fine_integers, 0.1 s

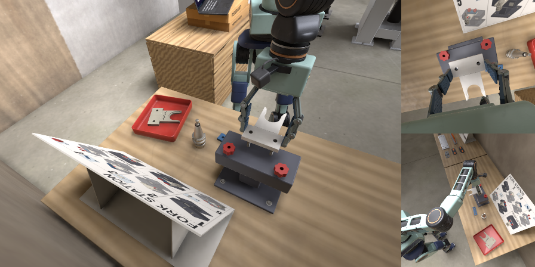R 663 -86 194, 15 -7 -99, -38 -92 0, 89. Camera 1001 -170 579, -63 -13 -76, -13 99 -7
66295,-8587,19404,30366,-6076,2540,8897

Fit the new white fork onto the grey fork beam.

66315,-8609,18692,30356,-6069,2539,7900
